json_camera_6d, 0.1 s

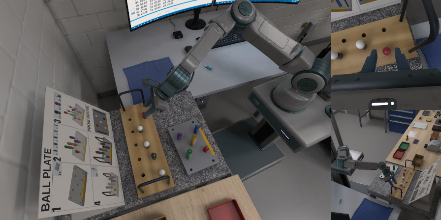R -82 -3 771, -57 50 65, -13 -84 53, 38. Camera 1643, -2 -53 -85
{"arm": {"position": [-0.082, -0.003, 0.771], "rotation": [-0.810, -0.222, -0.542, -0.127, -0.837, 0.533], "gripper": 0.038}}

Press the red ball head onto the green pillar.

{"arm": {"position": [-0.084, -0.003, 0.773], "rotation": [-0.808, -0.225, -0.544, -0.122, -0.840, 0.528], "gripper": 0.038}}
